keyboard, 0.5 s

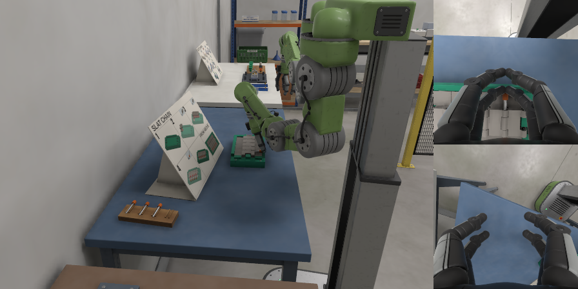R 351 507 1728, 0 100 0, 29 0 -96, 64, tips 18 -40 147, 18 40 147, -18 40 147, -18 -40 147. L 203 613 1257, 38 92 -4, -11 0 -99, 0, tips 18 5 147, 18 -7 147, -18 -6 146, -18 6 146. Base. Camera 672, -1 43 90, 100 2 0

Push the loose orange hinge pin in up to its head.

L> a20 w2 thumb 0 1 0
